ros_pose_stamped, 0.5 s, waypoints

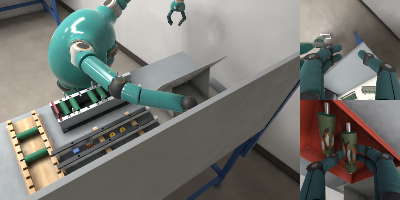R 692 -407 41, 21 17 -96, -98 7 -20, 24, tips 0 -21 145, 12 20 146, -12 20 147. L 487 307 183, -1 0 -100, 100 0 -1, 35, tips 0 27 145, 12 -25 147, -12 -26 147. Base. Camera 584 -1090 984, -11 65 -75, 98 22 5
right_pose: {position: {x: 0.6915, y: -0.4069, z: 0.0406}, orientation: {x: -0.680, y: 0.720, z: -0.010, w: 0.137}}
right_gripper: {position: 0.0237}
right_thumb: {thumb_x: 0.0000, thumb_y: -0.0206, thumb_z: 0.1451}
right_index: {index_x: 0.0115, index_y: 0.0203, index_z: 0.1464}
right_middle: {middle_x: -0.0115, middle_y: 0.0202, middle_z: 0.1466}
left_pose: {position: {x: 0.4865, y: 0.3071, z: 0.1832}, orientation: {x: -0.708, y: -0.706, z: 0.002, w: 0.004}}
left_gripper: {position: 0.0354}
left_thumb: {thumb_x: 0.0000, thumb_y: 0.0267, thumb_z: 0.1454}
left_index: {index_x: 0.0115, index_y: -0.0255, index_z: 0.1469}
left_middle: {middle_x: -0.0115, middle_y: -0.0259, middle_z: 0.1466}
base: {forward: 0.0000, left: 0.0000, turn_left: 0.000}

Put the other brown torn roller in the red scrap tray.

right_pose: {position: {x: 0.6912, y: -0.4070, z: 0.0338}, orientation: {x: -0.681, y: 0.719, z: -0.011, w: 0.138}}
right_gripper: {position: 0.0309}
right_thumb: {thumb_x: 0.0000, thumb_y: -0.0249, thumb_z: 0.1454}
right_index: {index_x: 0.0115, index_y: 0.0244, index_z: 0.1466}
right_middle: {middle_x: -0.0115, middle_y: 0.0242, middle_z: 0.1470}
left_pose: {position: {x: 0.4859, y: 0.3073, z: 0.1835}, orientation: {x: -0.708, y: -0.706, z: 0.002, w: 0.003}}
left_gripper: {position: 0.0352}
left_thumb: {thumb_x: 0.0000, thumb_y: 0.0272, thumb_z: 0.1453}
left_index: {index_x: 0.0115, index_y: -0.0254, index_z: 0.1469}
left_middle: {middle_x: -0.0115, middle_y: -0.0258, middle_z: 0.1465}
base: {forward: -0.0001, left: 0.0000, turn_left: 0.000}
